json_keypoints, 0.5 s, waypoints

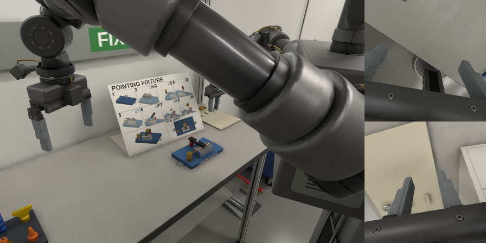R 428 -508 93, 0 1 -100, 42 91 1, 36. L 583 247 302, 0 0 -100, 0 -100 0, 110. Base. Camera 181 582 575, 32 -83 -46, -93 -38 4
{"right": {"points": [428.1, -509.6, 212.5, 415.7, -533.7, 92.3, 439.5, -482.7, 92.8]}, "left": {"points": [582.9, 246.8, 421.8, 582.9, 181.8, 301.8, 582.9, 311.8, 301.8]}, "base": [0.0, 0.0, 0.000]}

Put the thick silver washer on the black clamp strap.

{"right": {"points": [460.9, -661.4, 180.2, 448.9, -686.4, 60.2, 472.9, -635.6, 60.3]}, "left": {"points": [582.9, 247.2, 421.7, 582.9, 182.2, 301.7, 582.8, 312.2, 301.7]}}
